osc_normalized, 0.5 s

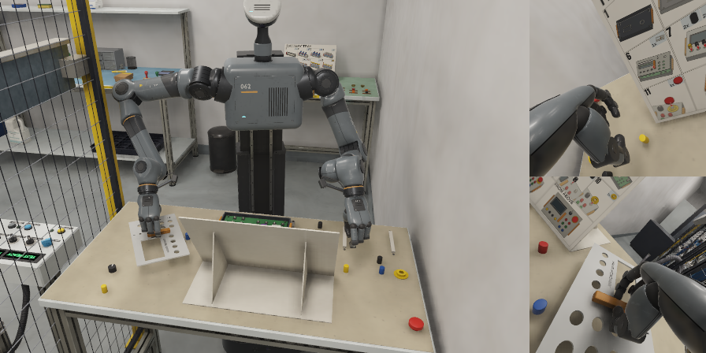R 410 -385 60, 5 1 -100, 100 6 5, 2, tips 17 32 108, 25 56 109, 6 45 63, -14 42 57. L 575 224 112, 0 0 -100, -100 -9 0, 17, tips 17 -23 107, 26 -69 109, 6 -44 75, -13 -40 67. Camera 1590 -121 863, -89 7 -45, 8 100 0

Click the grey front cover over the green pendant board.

[-0.205, 0.109, 0.031, -0.004, -0.007, 0.335, 1.00, 0.000, 0.000, 0.000, 0.000, 0.000, 0.000, 0.000, 0.000, 0.000, 0.000, 0.000, 0.000, 0.000, 0.000, 0.000, 0.000, 0.000, 0.000, 0.65, 0.000, 0.000, 0.000, 0.000, 0.000, 0.000, 0.000, 0.000, 0.000, 0.000, 0.000, 0.000]
